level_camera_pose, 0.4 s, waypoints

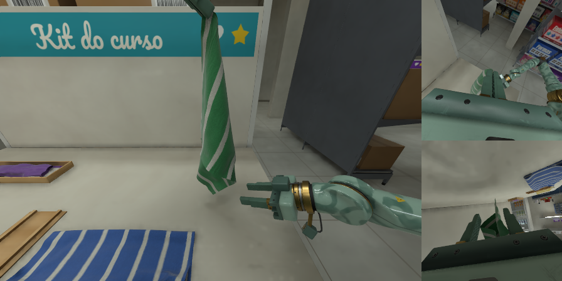R 108 316 302, -79 41 46, -51 0 -86, 50. L -10 -102 339, 77 58 29, 35 0 -94, 2. Base. Head 0 26. Camera 1219, 0 44 90, 100 0 0
R527579326421541546449500414050 L498475335577558529535500406002 B500500500 E500500

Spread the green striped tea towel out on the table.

R515586330423541548447500415045 L498475335577558529535500406000 E500501
